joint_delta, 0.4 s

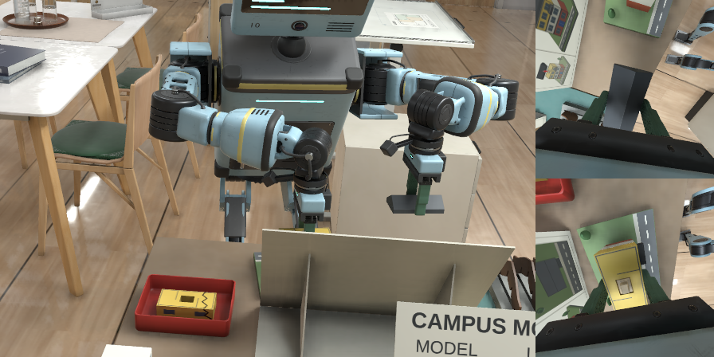R joints 129 11 -96 81 96 -86 -19, 546 -10 838, 0 0 -100, -100 2 0, 55. L joints 134 42 -89 97 -81 97 -36, 541 222 921, 0 0 -100, -100 1 0, 55. Torso joints 303. Base. Camera 1783 -279 1568, -90 13 -43, 12 99 5

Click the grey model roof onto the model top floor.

R498499498499497501501518 L500500500500500500500489 B500500500
